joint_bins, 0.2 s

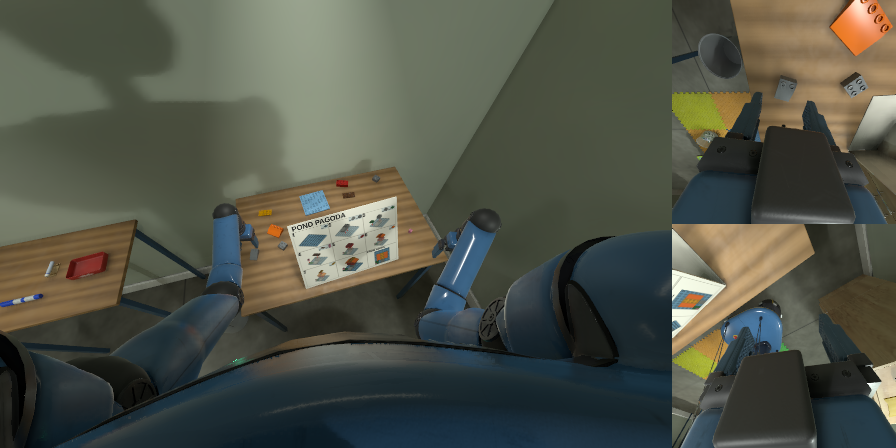R joints 40 5 105 0 -111 -25, 371 -461 947, 0 0 -100, -25 -97 0, 94. L joints 9 25 60 0 -85 -13, 571 294 847, -1 0 -100, -7 -100 0, 59. Torso joints 786. Base. Camera 98 -10 1697, 52 -7 -85, -14 -99 0

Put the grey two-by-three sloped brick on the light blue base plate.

128 128 128 128 128 128 255 128 127 129 129 130 126 161 128 128 128 128
